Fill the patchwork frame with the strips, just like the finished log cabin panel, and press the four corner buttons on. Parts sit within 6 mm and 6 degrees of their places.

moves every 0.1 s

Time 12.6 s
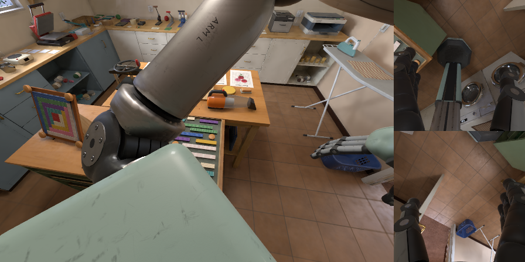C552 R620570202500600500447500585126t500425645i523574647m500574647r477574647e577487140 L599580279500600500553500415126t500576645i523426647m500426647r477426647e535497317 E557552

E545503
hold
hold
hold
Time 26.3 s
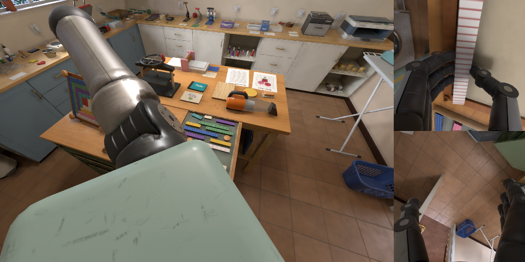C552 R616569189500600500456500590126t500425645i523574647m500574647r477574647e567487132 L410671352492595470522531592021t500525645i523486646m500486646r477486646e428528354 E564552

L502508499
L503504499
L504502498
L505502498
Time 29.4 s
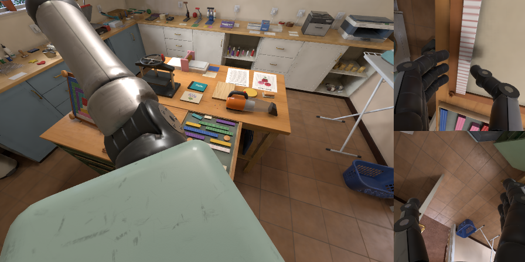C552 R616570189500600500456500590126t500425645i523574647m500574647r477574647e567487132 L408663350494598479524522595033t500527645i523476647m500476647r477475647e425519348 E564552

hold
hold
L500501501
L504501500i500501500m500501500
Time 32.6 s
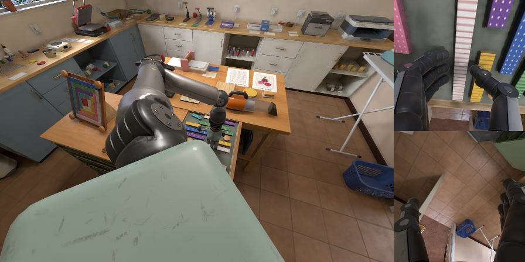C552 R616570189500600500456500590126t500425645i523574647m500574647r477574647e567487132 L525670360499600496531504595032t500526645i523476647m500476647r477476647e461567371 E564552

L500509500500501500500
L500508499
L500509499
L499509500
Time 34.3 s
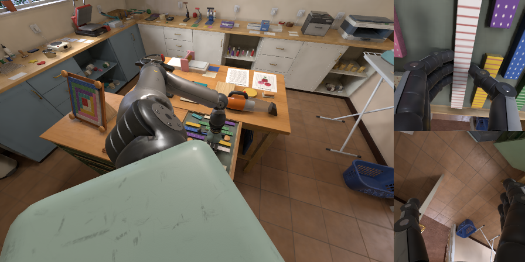C552 R616570189500600500456500590126t500425645i523574647m500574647r477574647e567487132 L525672360499600497532504595021t500523645i523484647m500484647r477483646e461568371 E564552

L497469500t500488496
L498484499
hold
hold
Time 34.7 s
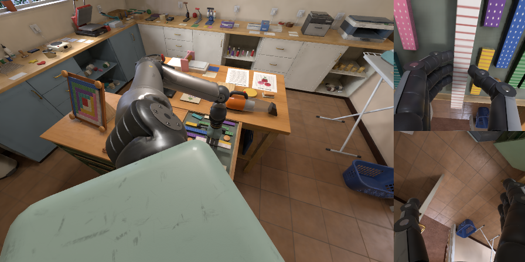C552 R616570189500600500456500590126t500425645i523574647m500574647r477574647e567487132 L525664360499600497532504595021t500522645i523484647m500484647r477483646e459564371 E564552

L500501500
L490500501499494500500
L472498505498484501500
L457498507496478501500
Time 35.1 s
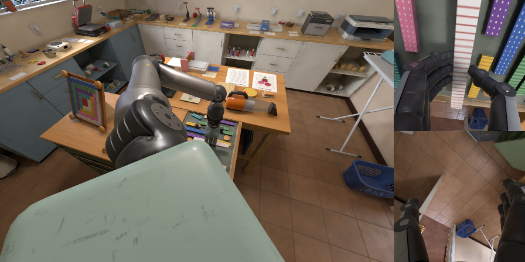C552 R616570189500600500456500590126t500425645i523574647m500574647r477574647e566487132 L520664361499600495521505598021t500522645i523484647m500484647r477483646e455561370 E564552

L453499508496476500500
L454498507496476500500
L454497506496476500500e469465486
L453496507496476499500e471464483
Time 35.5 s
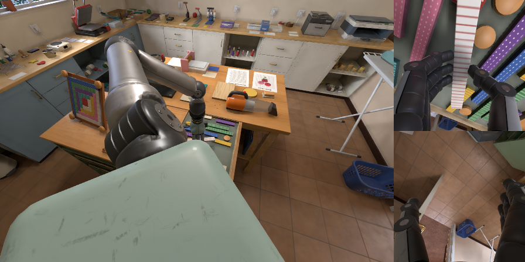C552 R616570189500600500456500590126t500425645i523574647m500574647r477574647e567487132 L503663364500599489490511599021t500522645i523484647m500484647r477483646e442546366 E564552

L453497508496476498500
L451499509496476499500
L452500508496475498500
L453501507496476498500
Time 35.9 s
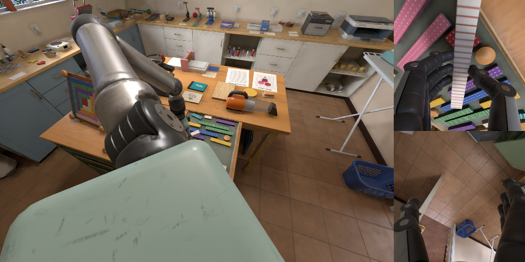C552 R616569189500600500456500590126t500425645i523574647m500574647r477574647e567487132 L480661368508598485451518585021t500522645i523484647m500484647r477483646e432532358 E564552

L452502507496476498500
L452503507497476497500
L454503506497476497500e485491485
L453504505498476497500e484496485
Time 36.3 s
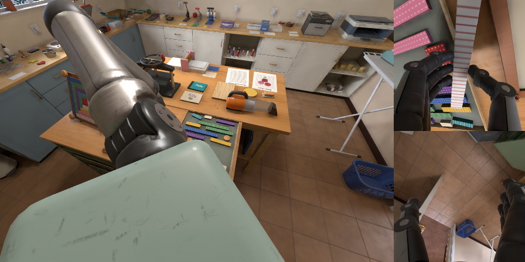C552 R616569189500600500456500590126t500425645i523574647m500574647r477574647e567487132 L460662371518597484425524561021t500522645i523484647m500484647r477483646e426525352 E564552

L452505506498476497500e485499486
L452505506498476496500
L452505506498476496500
L462504503499481497500
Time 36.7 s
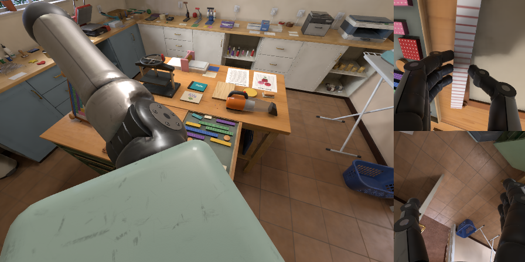C552 R616569189500600500456500590126t500425645i523574647m500574647r477574647e567487132 L440664375528595489409530530021t500522645i523484647m500484647r477483646e420526346 E564552

L482502501
hold
hold
hold
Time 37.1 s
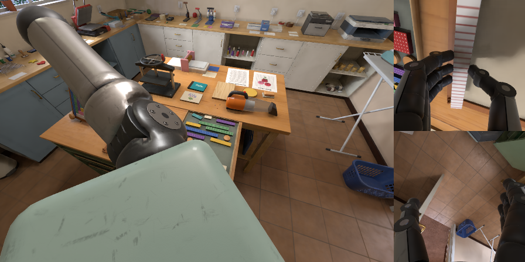C552 R616569189500600500456500590126t500425645i523574647m500574647r477574647e567487132 L435664375530595491408531523021t500522645i523484647m500484647r477483646e418527345 E564552

hold
L498510500500499500500
L498519500
L499519500
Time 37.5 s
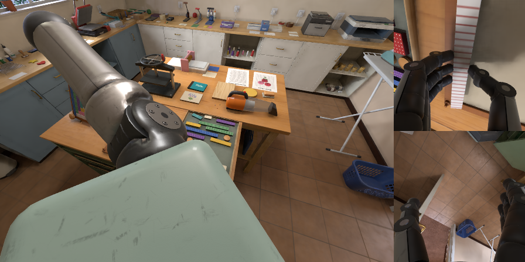C552 R616569189500600500456500590126t500425645i523574647m500574647r477574647e567487133 L435668375530595491408531522021t500522645i523484647m500484647r477483646e419530346 E564552

L500514499
L500508498
L500504496
L499502495
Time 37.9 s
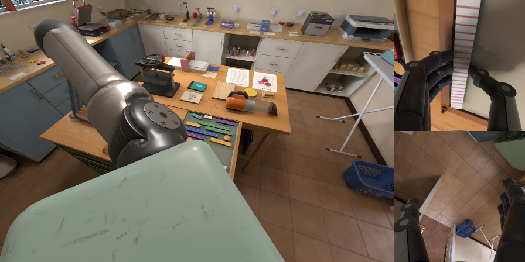C552 R616569189500600500456500590126t500425645i523574647m500574647r477574647e567487132 L435672375530595492408531522020t500522645i523484647m500483647r477483646e419533348 E564552

L498502494
Li500507497r500505499
L499501497t500492498i500506498m500505499r500504499
Lt500497499i500502499m500502499r500502499
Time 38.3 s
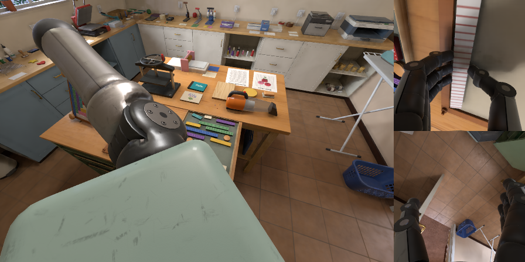C552 R616569189500600500456500590126t500425645i523574647m500574647r477574647e567487132 L434672374530595492408531522021t500522645i523484647m500483647r477482647e419532347 E564552

L499500499t500501500i500499500m500500499r500500499
Lm500499500
L500499499t500501500i500499500r500499500
L501497499t500501500i500499500m500499500r500499500
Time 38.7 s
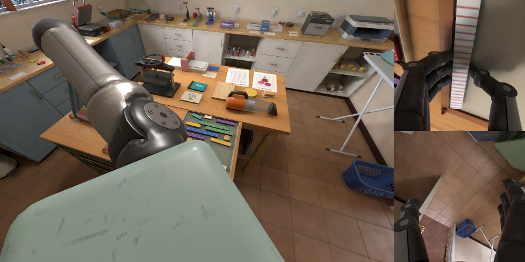C552 R616569189500600500456500590126t500425645i523574647m500574647r477574647e567487132 L434672374530595491408531522024t500523645i523482647m500482647r477481646e419532347 E564552

L501496499t500503500i500497500m500497500r500497500
L502498499501501500500t500505500i500494500m500494500r500495500
L504500499502502499500i500494500m500494500
L504501499t500502500
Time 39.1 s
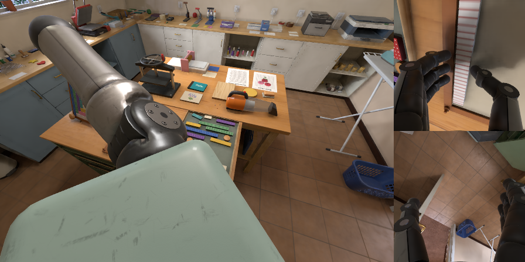C552 R616569189500600500456500590126t500425645i523574647m500574647r477574647e567487132 L435671374530595492408531524032t500527645i523477647m500477647r477477646e419531347 E564552

L504501498t500499500
L505500497
L504500497t500499500
hold
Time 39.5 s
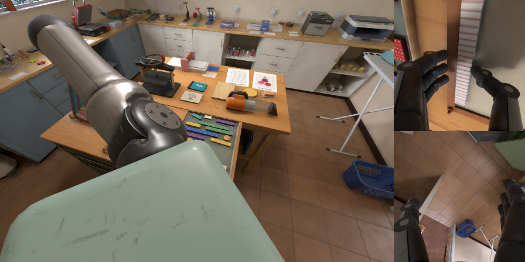C552 R616569189500600500456500590126t500425645i523574647m500574647r477574647e567487132 L437670373530595493408531524034t500527645i523475647m500475647r477476646e418531346 E564552

L501501499
Lt500499500
hold
Lt500498500
L497500500
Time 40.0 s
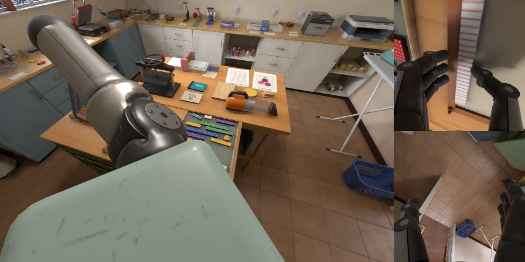C552 R616569189500600500456500590126t500425645i523574647m500574647r477574647e567487132 L437670373530595493408531524035t500528645i523475647m500475647r477476646e419531346 E564552

L494498500
L494492500
L496485499500500501500
L501482497501500507500t500501500
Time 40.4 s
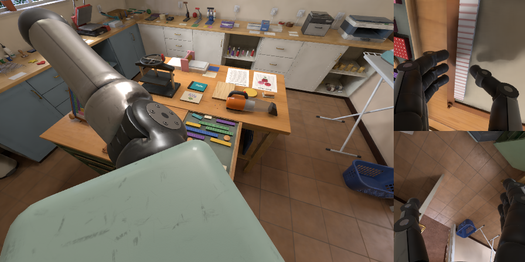C552 R616569189500600500456500590126t500425645i523574647m500574647r477574647e567487132 L435666372529596493408530524033t500526645i523475647m500475647r477476646e418528345 E564552

L505482497503500512500
L505489498502500509500
hold
L500501500
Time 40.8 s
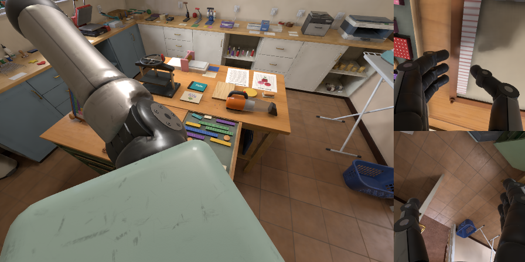C552 R616569189500600500456500590126t500425645i523574647m500574647r477574647e567487133 L436662372519598495405519525034t500527645i523475647m500475647r477476646e419521344 E564552

hold
L502500498501502500500t500499500i500501500m500501500
L514499492501511501500
L526498486501522502500e508496507
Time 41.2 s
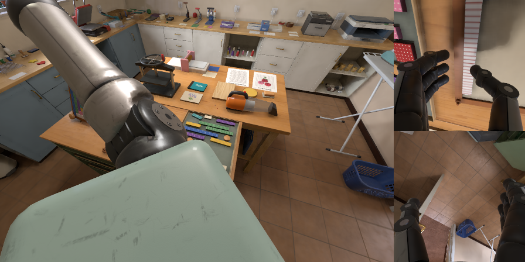C552 R616569189500600500456500590126t500425645i523574647m500574647r477574647e567487132 L439661371518598495407519531033t500527645i523476647m500476647r477476646e420520344 E564552

L533499484501527502500e510498509
L534500484501527502500e510501510
L534500485501527503500
L534499486502528502500
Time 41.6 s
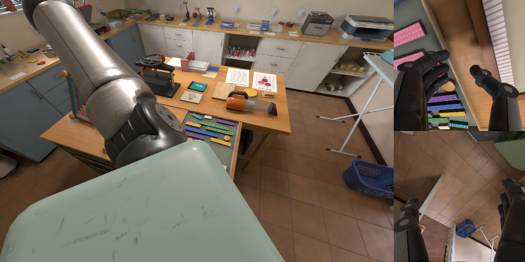C552 R616570189500600500456500590126t500425645i523574647m500574647r477574647e567487132 L455661363510599490430514570032t500526645i523476647m500476647r477476646e425520348 E564552

L533501487502527501500
L532502488502527501500
L533503490502527502500
L533504491502527502500
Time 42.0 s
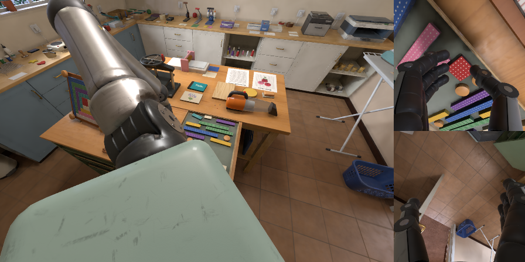C552 R616570189500600500456500590126t500425645i523574647m500574647r477574647e567487132 L469662359504599490464510593032t500526645i523476647m500476647r477476646e430524354 E564552

L533504489503526501500
L532503486503526500500
L533504482502527500500
L536505479503527500500
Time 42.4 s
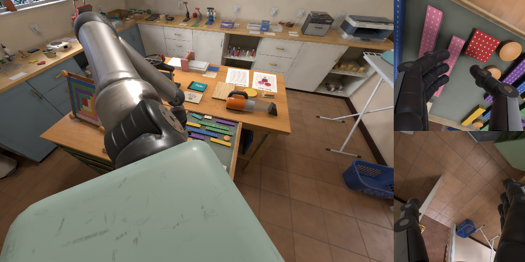C552 R616570189500600500456500590126t500425645i523574647m500574647r477574647e567487132 L481663353500600493498507600032t500526645i523476647m500476647r477476646e435532360 E564552

L536506475503527500500
L531504474502525499500
L517502483501516499500
L505501493
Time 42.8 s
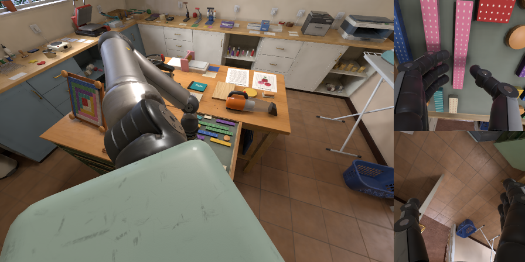C552 R616570189500600500456500590126t500425645i523574647m500574647r477574647e566487132 L494664344499600496532504595032t500526645i523476647m500476647r477476646e441544365 E564552

hold
hold
L499512500500499500500
L500522500
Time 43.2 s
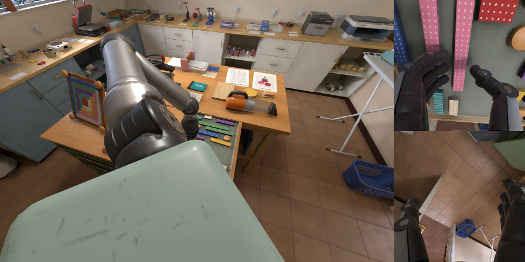C552 R616570189500600500456500590126t500425645i523574647m500574647r477574647e567487132 L494666344499600496533504594032t500526645i523476647m500476647r477476646e442545366 E564552

L500520500500499500500
L499512500
L499509499
L498508499
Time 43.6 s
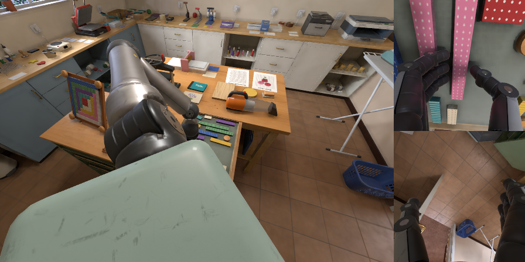C552 R616570189500600500456500590126t500425645i523574647m500574647r477574647e567487132 L494673344499600496532504595032t500526645i523476647m500476647r477476646e444550367 E564552

L498509500
L499508500
L499505499
Lt500498500i500503500m500502500r500501501
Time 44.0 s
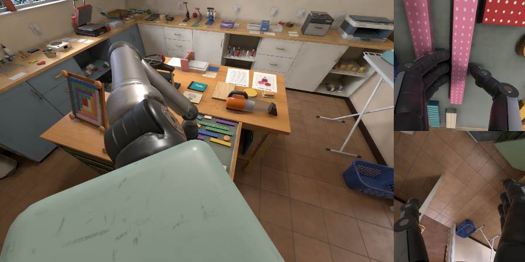C552 R616570189500600500456500590126t500425645i523574647m500574647r477574647e567487132 L494675344499600497532503595032t500525645i523476647m500476647r477476646e444551367 E564552

Lt500495500i500506499m500506499r500504500
Lm500506500
Li500506500m500505500r500505500
Lt500495500i500505500m500505500r500505500
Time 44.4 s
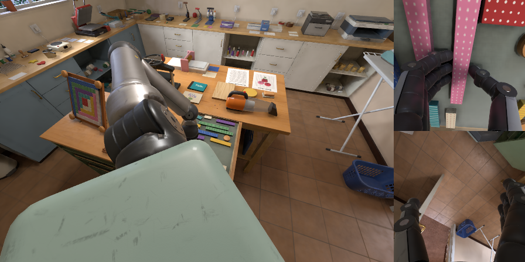C552 R616570189500600500456500590126t500425645i523574647m500574647r477574647e567487132 L494675344500600497532503595024t500523645i523482647m500481647r477480647e444551367 E564552

Lt500495500i500505500m500505500r500505500
Lt500499500i500500499m500501500r500505500
L499499498t500497499i500501499m500501499r500501499
L499492499t500493498i500503499m500503499r500502499
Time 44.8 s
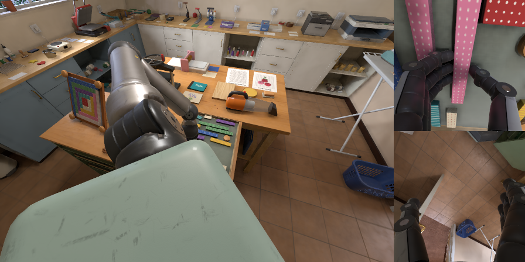C552 R616570189500600500456500590126t500425645i523574647m500574647r477574647e567487132 L494674344499600497532503595023t500523645i523483646m500483647r477483647e444551367 E564552

L499476500t500488496i500506498m500505498r500503498
L499465500t500488496i500507498m500506498r500505498
L499475499
L500491499m500506498
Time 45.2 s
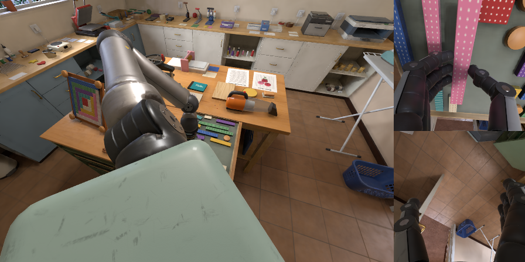C552 R616570189500600500456500590126t500425645i523574647m500574647r477574647e567487133 L494663344499600496532504595021t500522645i523484646m500483647r477482646e441543366 E564552

L500500499500500501500
hold
hold
L478499513498499500500e488481491
